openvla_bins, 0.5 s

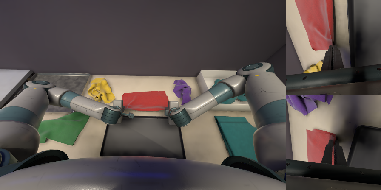R 171 100 713, 2 1 100, -3 100 -1, 7. L -138 93 720, 2 1 100, -3 100 -1, 2. Base. Camera 676, 0 -57 -82

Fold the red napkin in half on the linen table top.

128 128 128 128 128 128 48 128 128 128 128 128 128 44 128 128 128
